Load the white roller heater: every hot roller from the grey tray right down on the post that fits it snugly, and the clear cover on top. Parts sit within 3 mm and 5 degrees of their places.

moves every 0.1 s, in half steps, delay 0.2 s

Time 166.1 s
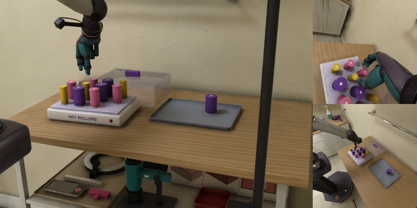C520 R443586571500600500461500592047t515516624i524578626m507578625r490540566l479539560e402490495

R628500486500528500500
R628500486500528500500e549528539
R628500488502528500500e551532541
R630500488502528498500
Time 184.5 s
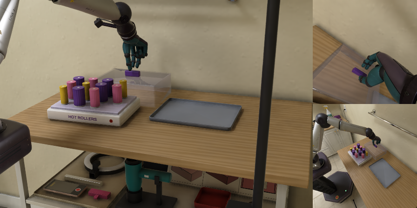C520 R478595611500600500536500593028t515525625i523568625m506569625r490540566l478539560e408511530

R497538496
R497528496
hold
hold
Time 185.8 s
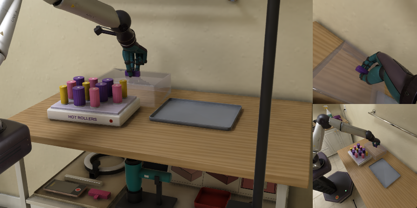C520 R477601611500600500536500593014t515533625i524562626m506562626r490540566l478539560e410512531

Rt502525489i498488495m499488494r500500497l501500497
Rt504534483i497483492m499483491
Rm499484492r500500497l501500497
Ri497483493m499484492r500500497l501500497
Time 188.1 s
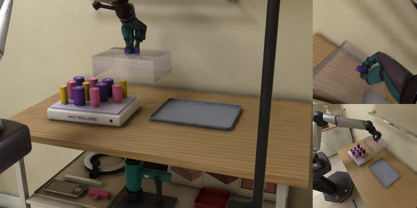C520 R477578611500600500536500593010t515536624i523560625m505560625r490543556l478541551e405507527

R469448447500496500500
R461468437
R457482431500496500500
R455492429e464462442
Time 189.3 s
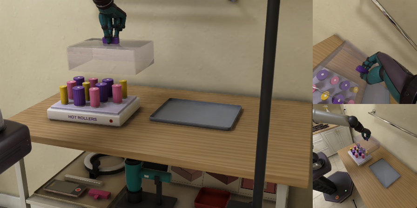C520 R460565584500600500532500595010t515536624i523561625m505560625r490543556l478541551e392490499

R453506430
R456514435
R464520444
R473524458
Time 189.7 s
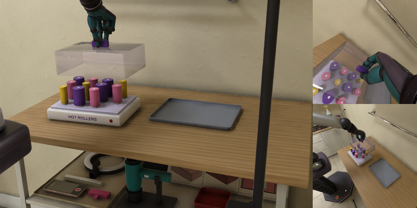C520 R452566573500600500530500595010t515536624i522561626m505560625r490543556l478542551e389486485

R484524473
R491516486
R496508493
hold
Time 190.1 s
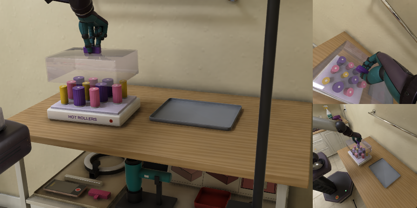C520 R447569566500600499530501596010t515536624i522561626m505560625r490543556l478542551e389485476

hold
hold
R502506498502494502500
R502514498507492503500
R502524498507492503500
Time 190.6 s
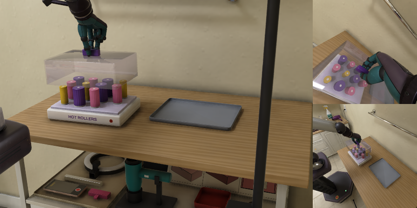C520 R447571565500600499530501596010t515536624i522561626m505560625r490543556l478542551e389485476

R502530498
R502534498
R502538498
R500540498
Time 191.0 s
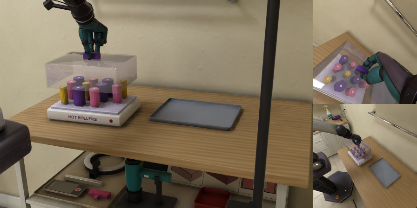C520 R447574565499600502526498597010t515536624i522561626m505560625r490543556l478542551e389486478

R500540498
R502540498
R502536498
R502532498t502531485i499481492
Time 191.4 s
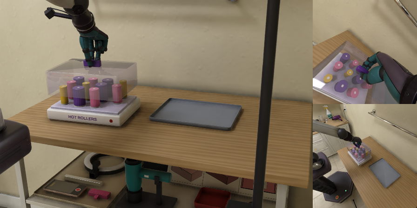C520 R447581565499600502526498597010t515536624i522561626m505560625r490543556l478542551e390486482

R501526496
R501520496
R502514498
hold
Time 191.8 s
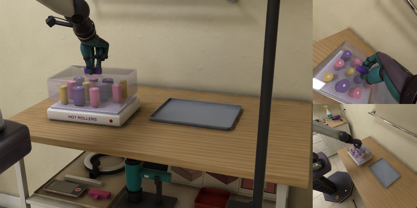C520 R447586565499600502526498597010t514535624i524560625m505561625r490543556l478542551e391487486

hold
hold
Rt505532485i496483493
hold
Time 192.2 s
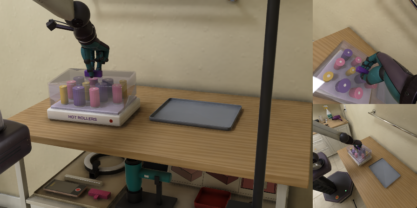C520 R447588565499600502526498597010t513535624i525559625m505561625r490543556l478542551e391487487

hold
hold
hold
hold
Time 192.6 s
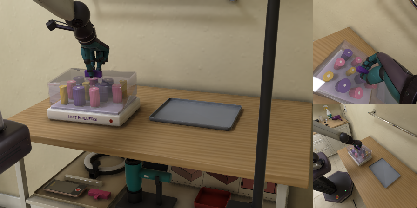C520 R447588565499600502526498597010t514535624i523560625m505560625r490543556l478542551e391487487

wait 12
Rt506532485
hold
hold
hold
hold
hold
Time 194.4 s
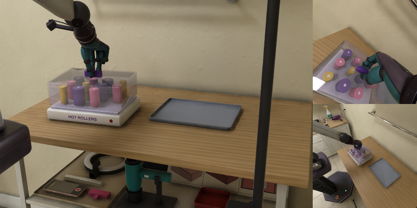C520 R447588565499600502526498597010t515535624i523560625m505560625r490543556l478542551e391487487

hold
hold
hold
Ri497481492
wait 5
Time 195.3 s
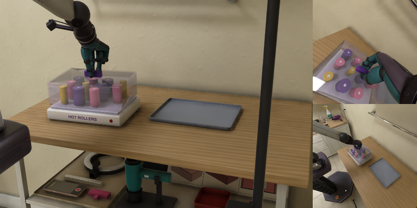C520 R447588565499600502526498597010t515535624i524559625m505560625r490543556l478542551e391487487

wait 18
Rt506533485i496480491
hold
hold
hold
hold
R500498498
R500498498500502500500
hold
R497498496498504500500
hold
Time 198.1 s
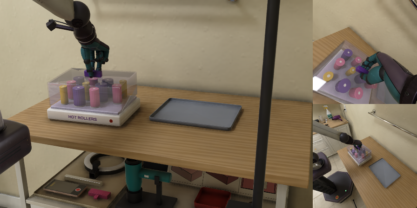C520 R447589565499600502526498597010t515535624i524559625m505560625r490543556l478542551e391487487

R498498498500504500500
R500498498500504500500
R500498498500504500500
R500498498498504500500
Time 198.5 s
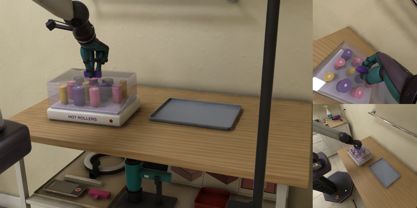C520 R447589565499600501528499596010t515535624i524559625m505560625r490543556l478542551e391487487

R500498498498504500500
R500498498500504500500
R500498498500504498500
hold
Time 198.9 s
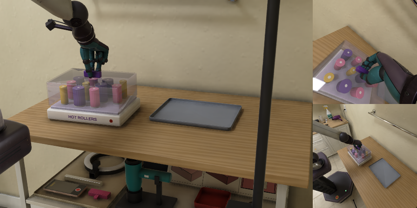C520 R447589565499600501530500595010t515535624i524559625m505560625r490543556l478542551e391487487

R498498498
hold
hold
Rt505533484m501485493
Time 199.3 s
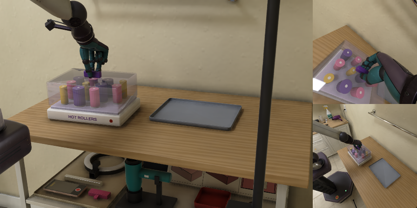C520 R447589565500600500531500595010t515535624i524559625m505560625r490543556l478542551e390487487

hold
Rm500486494
Rm498487494
hold
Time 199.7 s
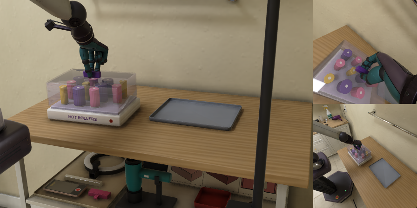C520 R447589565500600500531500595010t515535624i524559625m508560625r490543556l478542551e390487487

R501498496
hold
R504498497
hold
R504496499
R502498500
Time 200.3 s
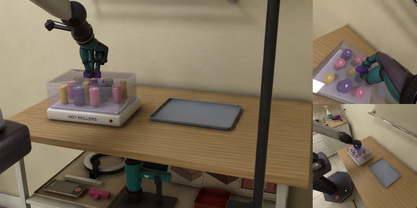C520 R447589565500600500531500595010t515535624i524559625m508560625r490543556l478542551e390487487

R502500498t506533485
R502502498
R499504496
R499506496
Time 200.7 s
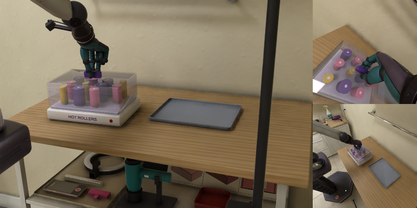C520 R447589565500600500531500595010t516535624i524559625m508560625r490543556l478542551e390487487

R499508496
R502498498
hold
hold
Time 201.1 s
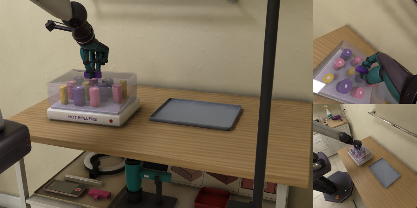C520 R447589565500600501531499595010t516535624i524559625m508560625r490543556l478542551e390487488

hold
R500498498
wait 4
Rt507533484m498486494
R500496498500502502500
hold
R500494498
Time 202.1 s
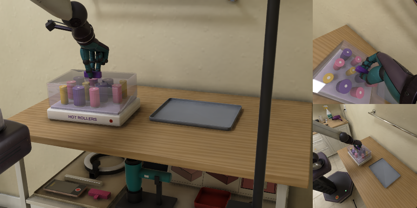C520 R447589565500600500531500595010t516535624i524559625m508560625r490543556l478542551e390487487

hold
hold
hold
R502498498500502500500
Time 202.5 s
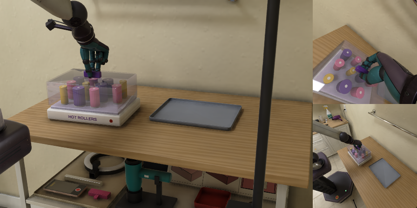C520 R447589565499600500532500595010t517535624i524559625m508560625r490543556l478542551e390487487

hold
hold
hold
hold
hold
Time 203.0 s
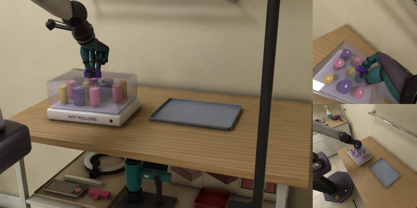C520 R447589565499600500533500594010t517535625i524559625m508560625r490543556l478542551e390487487

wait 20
R500496498
hold
R500496498500498500500
hold
R502496498
hold
R502496498502498500500
R502496498
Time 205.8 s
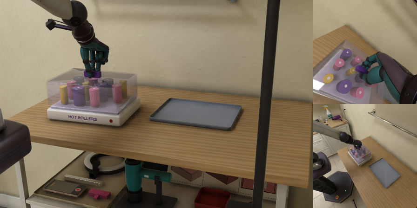C520 R447589565499600500532500595010t517535625i524559625m508560625r490543556l478542551e390487487

hold
R502496498500498500500
hold
R502498498
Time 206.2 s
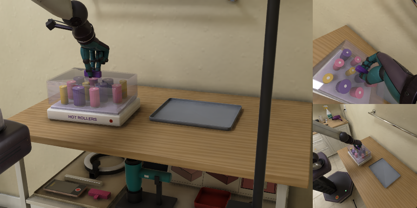C520 R448589565500600501531500595010t517535625i524559625m508560625r490543556l478542551e390487487

hold
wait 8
Rt504533484i496481491m497486493
hold
hold
